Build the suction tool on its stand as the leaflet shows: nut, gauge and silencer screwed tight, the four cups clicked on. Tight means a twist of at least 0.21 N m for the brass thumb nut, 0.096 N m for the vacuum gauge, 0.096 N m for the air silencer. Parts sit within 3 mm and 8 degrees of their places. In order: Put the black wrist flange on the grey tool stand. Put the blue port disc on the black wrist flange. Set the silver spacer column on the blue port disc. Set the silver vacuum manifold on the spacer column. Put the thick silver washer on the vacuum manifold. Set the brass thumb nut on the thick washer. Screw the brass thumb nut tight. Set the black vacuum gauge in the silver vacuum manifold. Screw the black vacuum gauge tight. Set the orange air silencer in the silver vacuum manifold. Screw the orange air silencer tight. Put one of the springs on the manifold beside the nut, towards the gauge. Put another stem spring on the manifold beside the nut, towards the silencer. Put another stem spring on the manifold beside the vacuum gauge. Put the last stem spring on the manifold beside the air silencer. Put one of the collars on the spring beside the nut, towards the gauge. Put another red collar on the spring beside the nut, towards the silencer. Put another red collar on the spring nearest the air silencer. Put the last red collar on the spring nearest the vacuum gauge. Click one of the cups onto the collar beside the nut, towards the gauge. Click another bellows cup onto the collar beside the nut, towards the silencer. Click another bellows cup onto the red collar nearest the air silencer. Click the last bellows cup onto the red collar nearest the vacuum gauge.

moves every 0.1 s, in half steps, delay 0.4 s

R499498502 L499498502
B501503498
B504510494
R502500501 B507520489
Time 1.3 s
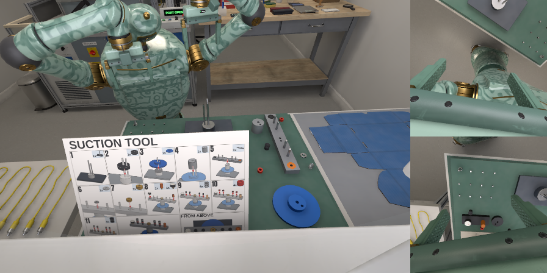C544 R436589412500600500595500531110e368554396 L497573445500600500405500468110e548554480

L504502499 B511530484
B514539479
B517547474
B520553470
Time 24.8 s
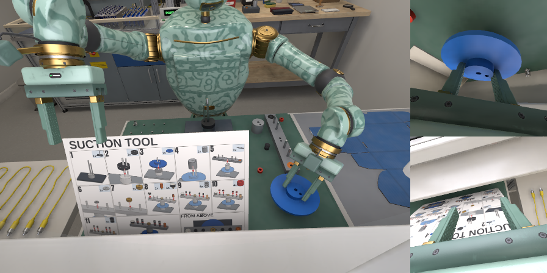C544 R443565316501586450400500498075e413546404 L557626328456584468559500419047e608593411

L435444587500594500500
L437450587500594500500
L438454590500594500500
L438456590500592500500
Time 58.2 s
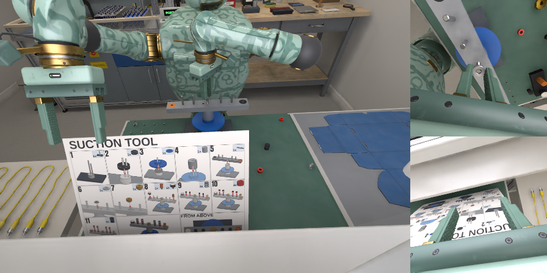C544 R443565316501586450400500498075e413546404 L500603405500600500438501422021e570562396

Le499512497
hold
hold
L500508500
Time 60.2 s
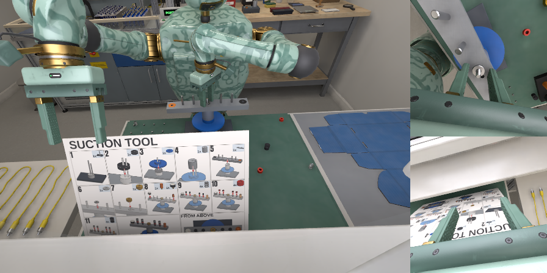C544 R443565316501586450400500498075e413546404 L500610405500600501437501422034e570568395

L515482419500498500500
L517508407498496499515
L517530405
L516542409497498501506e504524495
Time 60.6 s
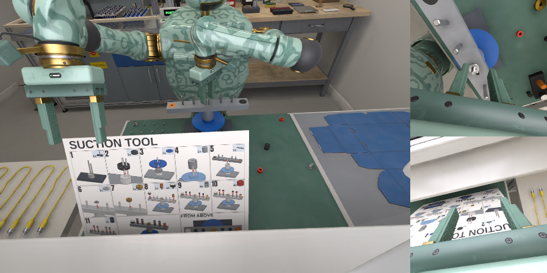C544 R443565316501586450400500498075e413546404 L501602399500600501437501422034e571562396

L517550411497498501500e500536492
L516558415498496499500
L514566421498496499500
L512572428
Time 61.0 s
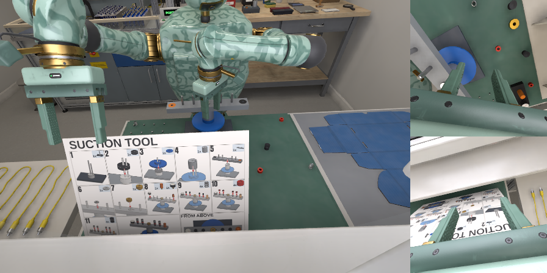C544 R443565316501586450400500498075e413546404 L505607379500600501439501421055e573563396

L510578442497498501500
L507580456
L504564474
L501542490
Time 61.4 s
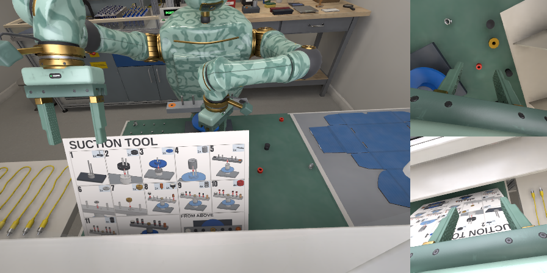C544 R443565316501586450400500498075e413546404 L508621361500600501441501420055e571571395

L499520497
hold
L499500502
hold
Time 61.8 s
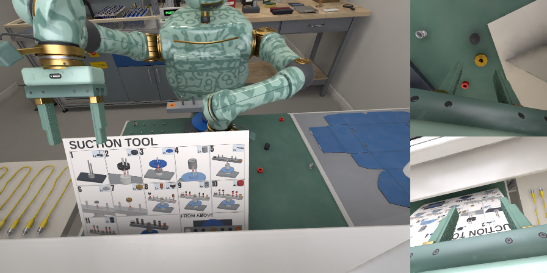C544 R443566316501586450400500498075e413546404 L510634355500600500441500419055e569579394

L500500500500500500493
L503508499500508500500
L503518497498516499495
L503530497498520499500
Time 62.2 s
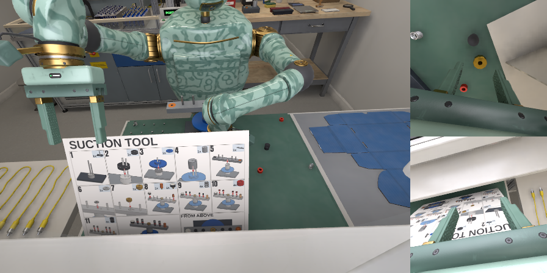C544 R443565316501586450400500498075e413546404 L510635355500600500441500419055e569579394

L501536498500522500500
L500530500500514500500
L500518500
L501508503
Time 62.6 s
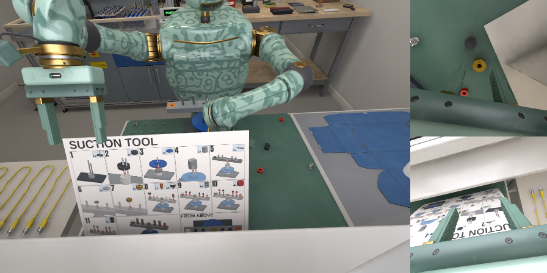C544 R443566316501586450400500498075e413546404 L510639354500600499434500425043e569581394

hold
hold
L500498500500502500460
L500498500500502500460
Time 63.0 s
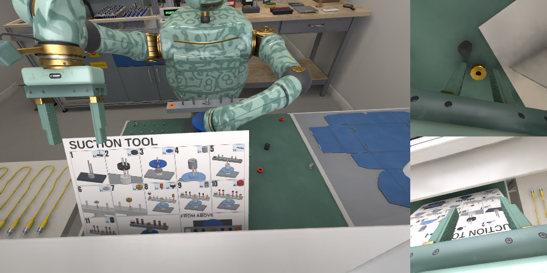C544 R443566316501586450400500498075e413546404 L510644354500600500429500429043e569583394

L499498502500500500460
L499500502500500500490
L499498502500500500490
L500498500500500500490
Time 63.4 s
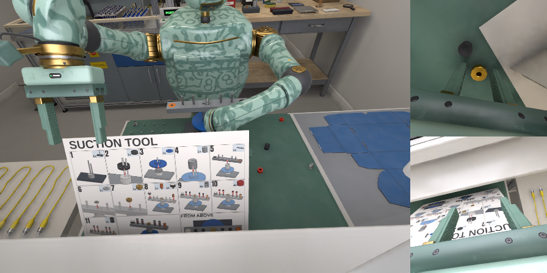C544 R443566316501586450400500498075e413546404 L510644354500600500429500430026e569583394

hold
hold
hold
hold
hold
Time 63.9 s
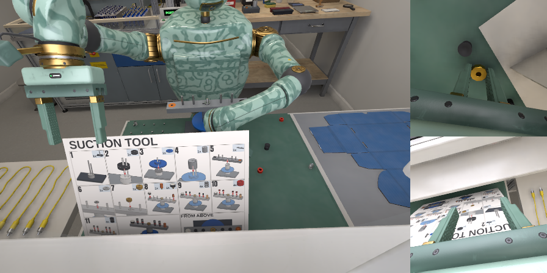C544 R443566316501586450400500498075e413546404 L510644353500600500429500430026e569583394

L499484502500498500500
L500464506500494500500
L499436516500486500500e510472501
L497416529500476500500
L496410545500464500500
L496412560500456500500
L492418571502452501500
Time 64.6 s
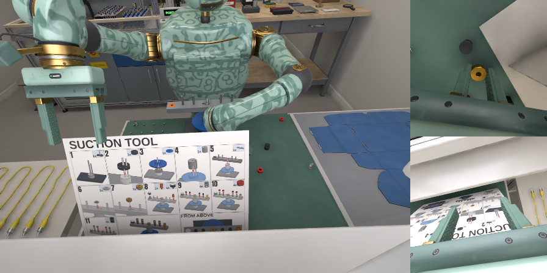C544 R443566316501586450400500498075e413546404 L510639354500600500431500428026e570580394

L492424579503448499500
L492432586503448499500
L491438589502448501500e505486504
L492444594502450501500
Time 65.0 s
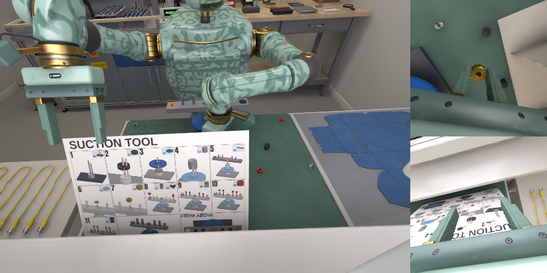C544 R443566316501586450400500498075e413546404 L509620364500600498454498411026e574571395

L490452598503452499500
L490462599503458499500
L490472593502468501500
L494490572502480501500
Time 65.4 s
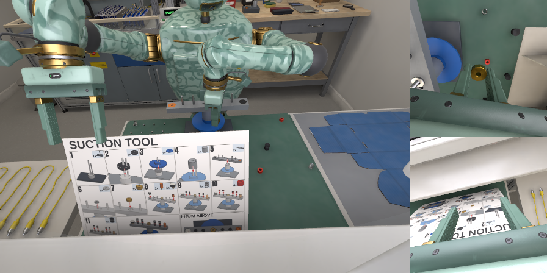C544 R443565316501586450400500498075e413546404 L507606382500600499491499400026e576566396

L497504543
L498506520503498499500
Le492508498
hold
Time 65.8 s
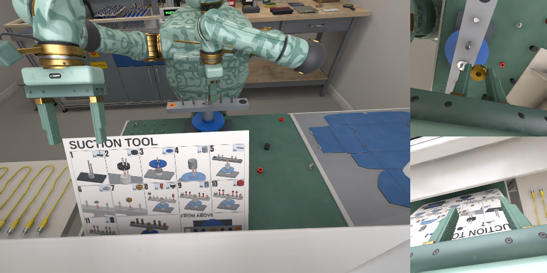C544 R443566316501586450400500498075e413546404 L505599402500600499518499402026e573566396

hold
L490502499
L480504498
L481508500
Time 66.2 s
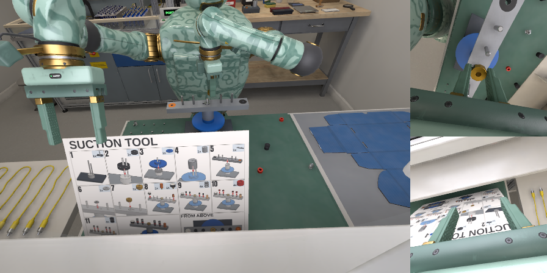C544 R443566316501586450400500498075e413546404 L505600406500600500520500402026e571567395

L487512500
L494512500
L497512501
L499510502
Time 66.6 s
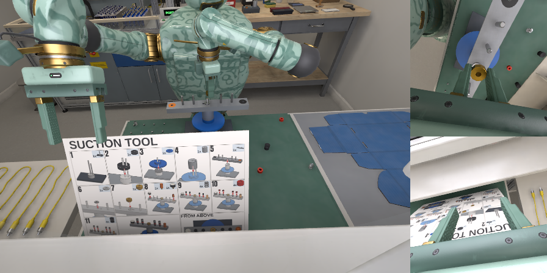C544 R443566316501586450400500498075e413546404 L502601405501600500520500402026e569568395

L502508501
hold
hold
L499498502
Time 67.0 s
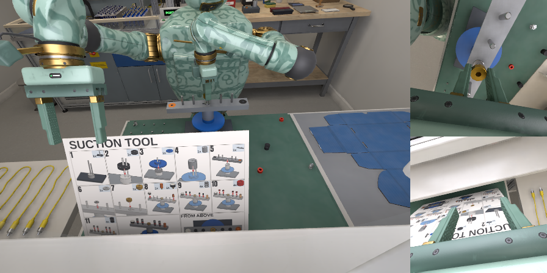C544 R443566316501586450400500498075e413546404 L501604405500600500520500402026e568569395

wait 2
L500502500
L500508500
L499508502
L499506502
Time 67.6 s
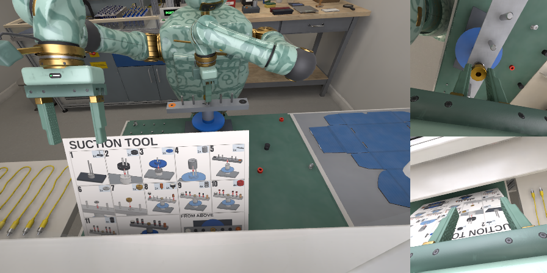C544 R443566316501586450400500498075e413546404 L501605405500600500520500402026e568570395

L499504502
hold
hold
L499502502500546500500
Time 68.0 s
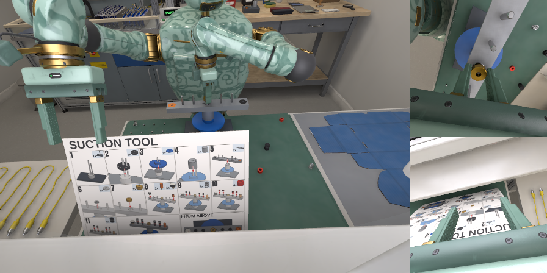C544 R443566316501586450400500498075e413546404 L501606405500600500520500402026e568571394

L499502502500592500500e508482502
L499502502500612500500
L499502502500614500500
L499502502500614500500e505478506
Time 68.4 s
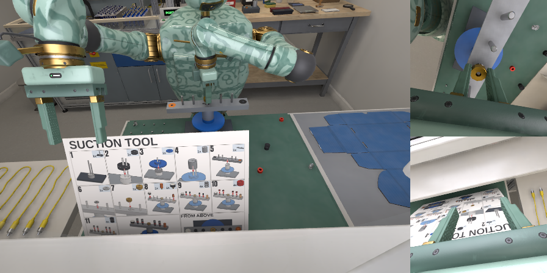C544 R443566316501586450400500498075e413546404 L501606405500600500507500400026e569570395

L499502502500612500500
L499502502500612500500
L499502502500612500500
L499502502498614499500e503482505
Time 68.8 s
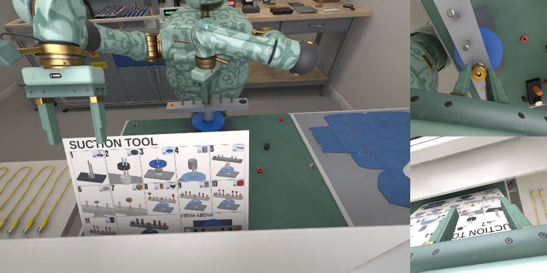C544 R443565316501586450400500498075e413546404 L501606405500600500431500427026e570565396

L499502502498614499500
L499502502500612500500
L501502503500604500500
L501502503500566500500
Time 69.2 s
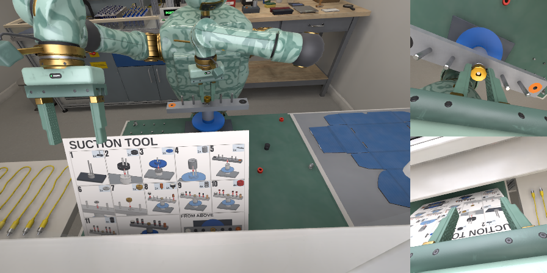C544 R443566316501586450400500498075e413546404 L501606405500600500400500503026e571559397

hold
L501502503500504500500
hold
L501502503500500500510
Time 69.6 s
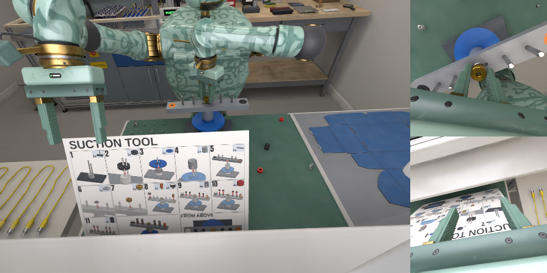C544 R443566316501586450400500498075e413546404 L501606405500600500425500566026e572556398

L501502503500500500509
hold
hold
L499498502500492500500
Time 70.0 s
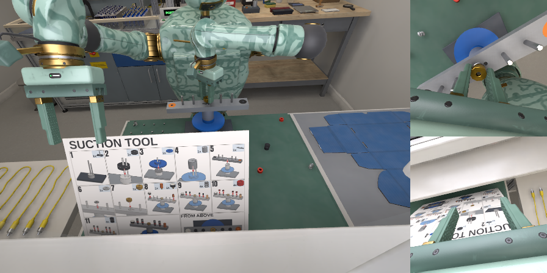C544 R443566316501586450400500498075e413546404 L501606405500600500426500568031e572555398

L499498502500454500500e499512496
L500498500500412500500
L500500500500392500500
L499498502500388500500e498522493
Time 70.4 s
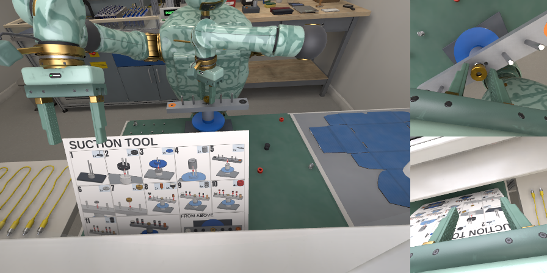C544 R443565316501586450400500498075e413546404 L501607405500600500425500566035e572556398

L501498503500388500500
L501500503500388500500
L499500502500388500500e494524494
L499498502500388500500
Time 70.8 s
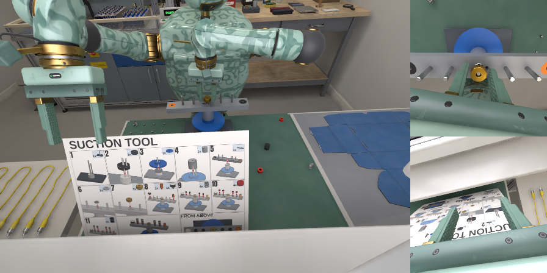C544 R443565316501586450400500498075e413546404 L501606405500600500400500499035e571560397

L500498500500388500500
L500500500500388500500e494530494
L499500502500388500500
L499500502500390500500
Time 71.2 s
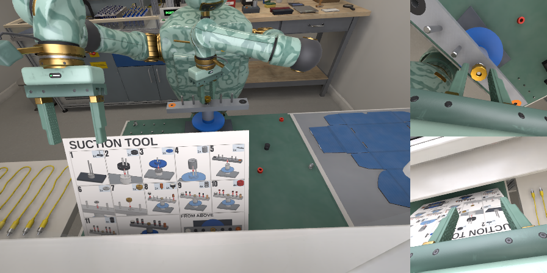C544 R443565316501586450400500498075e413546404 L501606405500600500434500425035e570564396

L501498503500390500500e493530496
L502498501500388500500
L500500500500388500500e494514498
L499500502500388500500
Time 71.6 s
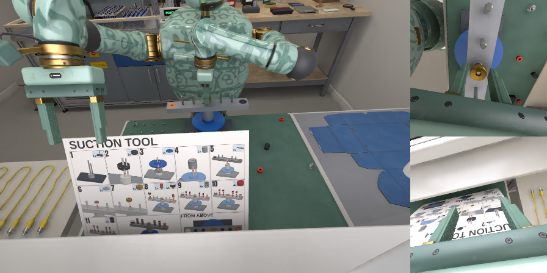C544 R443566316501586450400500498075e413546404 L501606405500600500512500401035e568570395

L499498502500388500500e500496500
L499498502500390500500
L501500503501390498500e500498500
L501500503501388498500e502494501
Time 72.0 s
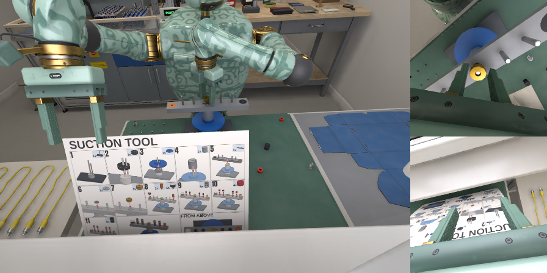C544 R443566316501586450400500498075e413546404 L501606405500600500582500443035e567575394

L500498500500388500500
L500498500500388500500e500500500
L499500502500388500500e502494501
L499498502500396500465e502492501
